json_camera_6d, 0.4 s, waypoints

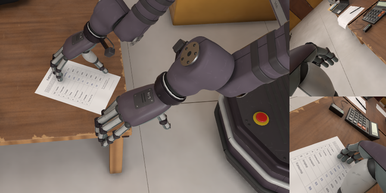R -182 -68 1370, 3 57 82, -99 13 -5, 114, tips 15 -24 137, 21 109 141, 4 108 141, -13 110 136, -28 111 118. L -19 66 984, -6 58 81, 99 -7 12, 114, tips 15 24 137, 21 -109 141, 4 -109 140, -13 -110 136, -28 -111 118. Camera 1400, 6 -58 -81
{"right": {"position": [-0.182, -0.068, 1.370], "rotation": [0.136, 0.811, -0.569, -0.990, 0.131, -0.050], "gripper": 0.114, "thumb": [0.015, -0.024, 0.137], "index": [0.021, 0.109, 0.141], "middle": [0.004, 0.108, 0.141], "ring": [-0.013, 0.110, 0.136], "little": [-0.028, 0.111, 0.118]}, "left": {"position": [-0.019, 0.066, 0.984], "rotation": [-0.128, -0.812, 0.570, 0.990, -0.070, 0.124], "gripper": 0.114, "thumb": [0.015, 0.024, 0.137], "index": [0.021, -0.109, 0.141], "middle": [0.004, -0.109, 0.140], "ring": [-0.013, -0.110, 0.136], "little": [-0.028, -0.111, 0.118]}}

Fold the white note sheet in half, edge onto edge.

{"right": {"position": [-0.177, -0.061, 1.370], "rotation": [0.330, 0.775, -0.539, -0.943, 0.293, -0.157], "gripper": 0.114, "thumb": [0.015, -0.024, 0.137], "index": [0.021, 0.109, 0.141], "middle": [0.005, 0.109, 0.142], "ring": [-0.013, 0.110, 0.136], "little": [-0.028, 0.111, 0.118]}, "left": {"position": [-0.019, 0.066, 0.985], "rotation": [-0.129, -0.811, 0.570, 0.990, -0.070, 0.124], "gripper": 0.114, "thumb": [0.015, 0.024, 0.137], "index": [0.021, -0.109, 0.141], "middle": [0.004, -0.109, 0.140], "ring": [-0.013, -0.110, 0.136], "little": [-0.028, -0.111, 0.118]}}
